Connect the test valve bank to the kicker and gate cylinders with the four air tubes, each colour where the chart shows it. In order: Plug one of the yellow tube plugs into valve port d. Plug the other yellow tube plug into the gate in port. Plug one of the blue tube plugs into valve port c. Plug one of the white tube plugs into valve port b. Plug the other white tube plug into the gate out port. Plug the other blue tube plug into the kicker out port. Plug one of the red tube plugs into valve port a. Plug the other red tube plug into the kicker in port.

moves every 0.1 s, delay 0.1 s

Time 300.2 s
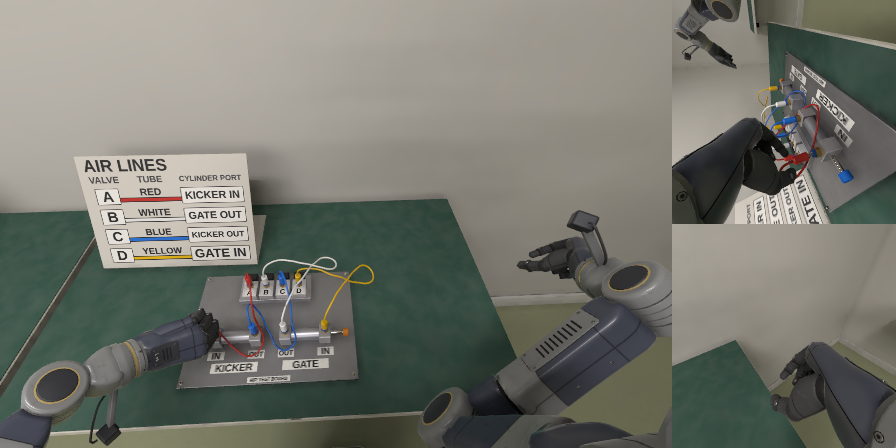C548 R599623332465582546579500561014t515527625i515567626m507544574r490540566l479539560e548634262 L436650311497562579400500496009t515470625i515436626m506456574r490460566l478461560e401606197

hold
hold
Lt500497500i500503500
L500500500t500495500i501505500
Lt500495500i501506500
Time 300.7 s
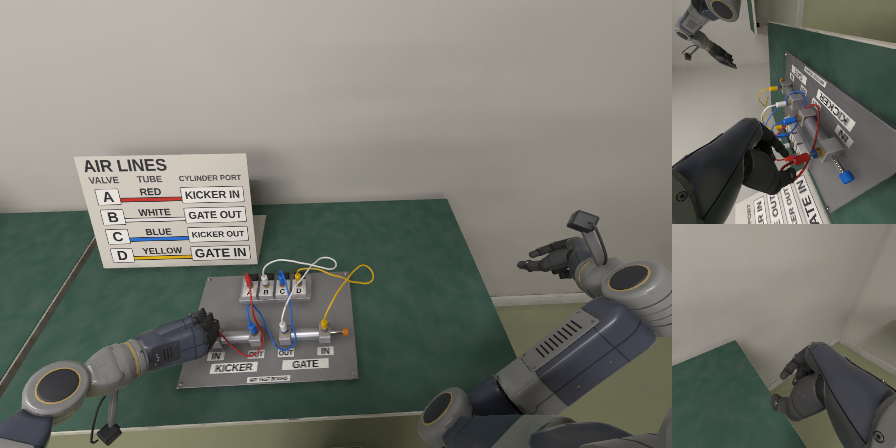C548 R599623332465582546579500561014t515527625i515567626m507544574r490540566l479539560e547634262 L436650311497562579400500496005t515467625i515439626m506456574r490460566l478461560e401606197

Lt500495500i501506500
Lt500497499i500503499
Lt501490497i502510497m500500498r500500498l501500498
Lt500499499i500502499m500501500r501500500l501500500
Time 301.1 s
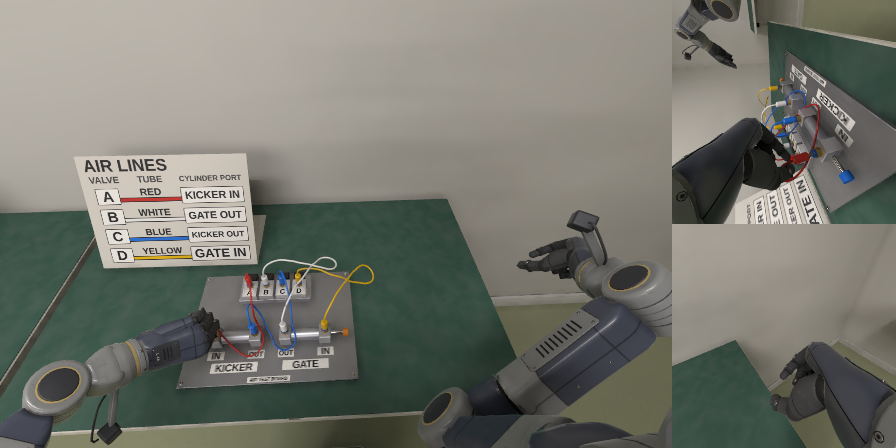C548 R599623332465582546579500561014t515527625i515567626m507544574r490540566l479539560e547634262 L436650311497562579400500496000t515462624i517445625m506456574r490460566l479461559e401606197

L500500499t500494498i501507498m500501499r500500499l500500499
L500501499t501488496i502512496m500500497r500500497l500500498
L501502499t501485494i502515494m501500497
L501503499t501486495i502513495m501500497r500500497l501499497
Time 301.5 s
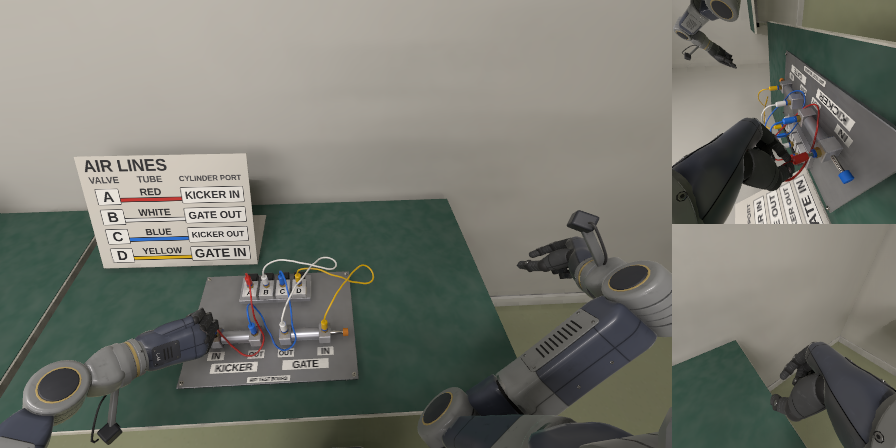C548 R599623332465582546579500561014t515527625i515567626m507544574r490540566l479539560e547634262 L436650311497561579400500496000t515462624i516447625m506456571r490460563l479461557e401606197

L500504499t501487495i502511495m500500497r500500497
L499505499t501488496i502510496m500500497l501499498
L500505499t501489496m500500497r500500497l500500498
L500504499t501490497i502510497m500500497l500500498
